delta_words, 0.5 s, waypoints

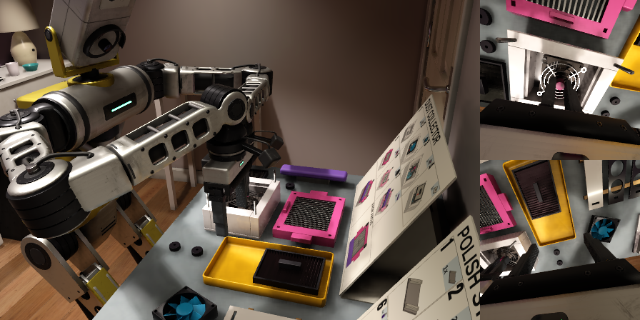R -36 407 633, 0 100 0, -35 0 -93, 88. L -20 488 851, 1 100 0, -35 0 -94, 16. Base. Camera 1351, -2 43 90, 100 6 0

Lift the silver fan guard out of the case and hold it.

L right 6 up 70 away 9 tipaway 0 close 6 B500500500
